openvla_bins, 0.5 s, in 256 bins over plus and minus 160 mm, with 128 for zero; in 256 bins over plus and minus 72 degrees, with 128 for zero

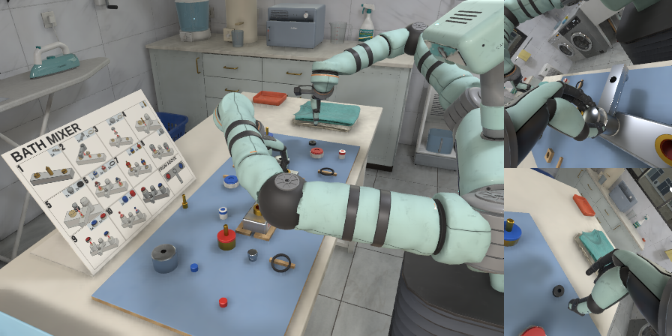R 207 -162 1230, 2 87 50, 9 -50 86, 33, tips 12 8 104, 12 70 106, 5 37 62. L 54 11 939, 3 87 50, -84 29 -45, 26, tips 16 -20 104, 21 -58 105, 5 -59 106. Base. Camera 587, -3 -87 -50

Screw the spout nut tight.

128 128 128 128 128 128 104 128 128 128 128 128 128 128 128 128 128 128 128 128 128 128 135 129 149 132 129 111 130 128 111 131 128 128 128
